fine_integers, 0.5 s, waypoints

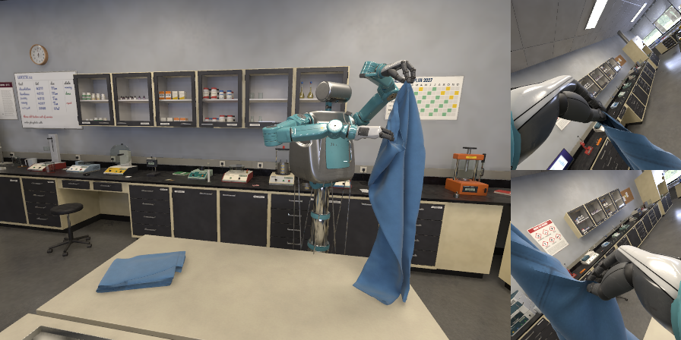R 513 -161 747, 24 94 -24, 97 -24 5, 1, tips 13 38 123, 21 53 125, 3 55 125. L 516 -74 976, 64 -1 -77, -77 1 -64, 0, tips 15 -40 126, 23 -50 126, 6 -52 126. Base. Camera 1112 -1147 778, -85 49 -18, 49 87 1
51313,-16070,74695,-15628,-12821,-12842,142,1317,3760,12346,2069,5314,12478,308,5491,12516,51552,-7367,97601,-18088,18344,-6601,0,1528,-3990,12594,2286,-5035,12571,566,-5177,12646,0,0,0

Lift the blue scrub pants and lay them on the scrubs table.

51286,-16052,74717,-15631,-12820,-12845,4302,1504,1792,12468,2081,7543,12570,396,7560,12518,51474,-7393,97696,-18085,18342,-6608,42,1878,-7418,11025,1828,-2978,11605,481,-4124,12030,-11,-16,0
